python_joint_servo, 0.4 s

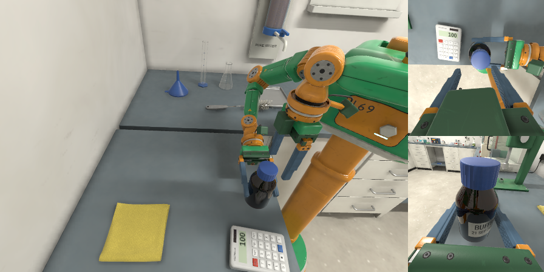R joints -33 56 -11 120 -35 14 -111, 333 -116 954, 66 70 -28, 72 -70 -2, 70. L joints 112 -20 -95 58 -66 91 -142, 321 -108 1078, 0 1 -100, -63 -78 0, 65. Torso joints 866. Camera 676 -35 1416, -56 -50 -66, -70 71 6
right.servo_j([-0.582, 0.973, -0.200, 2.089, -0.609, 0.238, -1.933])
right.gripper.move(0.070)
left.servo_j([1.954, -0.352, -1.659, 1.006, -1.153, 1.584, -2.477])
left.gripper.move(0.065)
torso.move(0.866)

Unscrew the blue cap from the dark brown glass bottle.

right.servo_j([-0.446, 0.866, -0.340, 1.919, -0.670, 0.345, -1.982])
right.gripper.move(0.060)
left.servo_j([1.887, -0.347, -1.692, 1.056, -1.200, 1.529, -2.571])
